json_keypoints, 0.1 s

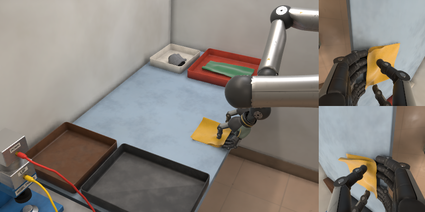R 505 -51 28, 53 3 -85, -85 0 -53, 22, tips 0 -21 145, 23 19 146, 0 19 146, -23 19 146. L 508 50 29, 52 -3 -85, 85 -1 52, 22, tips 0 20 145, 23 -19 146, 0 -19 146, -23 -19 146. Base. Camera 246 1126 933, 39 -73 -56, -88 -47 0
{"right": {"points": [441.6, -54.9, 130.2, 522.9, -51.3, 39.6, 486.9, -51.2, 17.2], "thumb": [0.0, -20.8, 144.9], "index": [23.0, 19.0, 146.5], "middle": [0.0, 19.3, 146.3], "ring": [-23.0, 19.1, 146.3]}, "left": {"points": [445.0, 54.6, 130.9, 525.6, 50.3, 39.8, 490.1, 50.6, 17.9], "thumb": [0.0, 20.3, 144.7], "index": [23.0, -19.3, 146.3], "middle": [0.0, -19.1, 146.3], "ring": [-23.0, -19.1, 146.4]}, "base": [0.0, 0.0, 0.000]}

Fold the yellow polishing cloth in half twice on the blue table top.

{"right": {"points": [440.4, -54.9, 130.3, 522.0, -51.4, 39.8, 485.5, -51.2, 17.1], "thumb": [0.0, -20.7, 144.6], "index": [23.0, 18.5, 146.9], "middle": [0.0, 19.9, 146.5], "ring": [-23.0, 19.1, 146.1]}, "left": {"points": [443.3, 55.5, 131.0, 524.2, 51.3, 40.0, 488.3, 51.5, 17.8], "thumb": [0.0, 20.7, 144.8], "index": [23.0, -19.4, 146.2], "middle": [0.0, -18.8, 146.3], "ring": [-23.0, -19.2, 146.3]}}
